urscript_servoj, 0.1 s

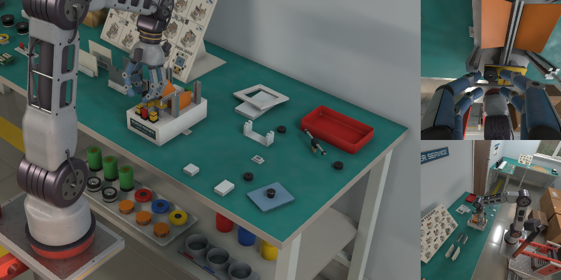R joints -9 6 112 1 77 93, 679 59 119, -26 -3 -97, 9 -100 0, 32, tips 18 -24 146, 18 24 146, -18 23 146, -18 -23 146. Torso joints 156. Base. Camera -389 -1053 1100, 62 51 -59, 64 -76 2
servoj([-0.1541, 0.1015, 1.9608, 0.0114, 1.3436, 1.6268])
rq_move(191)
set_thumb([0.018, -0.024, 0.146])
set_index([0.018, 0.024, 0.146])
set_middle([-0.018, 0.023, 0.146])
set_ring([-0.018, -0.023, 0.146])
set_torso([0.156])
set_base([0.000, 0.000, 0.0000])

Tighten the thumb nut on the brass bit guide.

servoj([-0.1748, 0.0994, 1.9635, -0.0298, 1.3419, 1.4877])
rq_move(190)
set_ring([-0.018, -0.024, 0.146])
set_base([0.000, 0.000, -0.0004])
